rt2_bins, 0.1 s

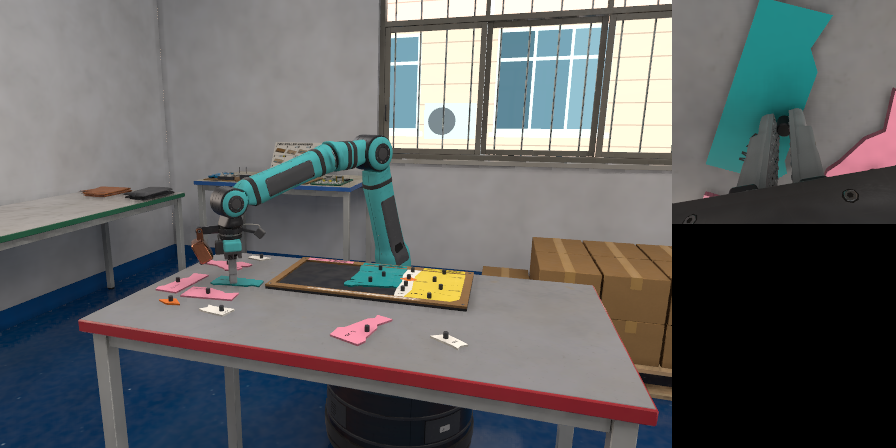R 638 -374 20, -1 0 -100, 82 57 0, 11. Base. Camera 1852 340 477, -93 -31 -21, -31 95 0

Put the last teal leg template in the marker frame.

0 128 128 138 127 127 130 255 128 128 128
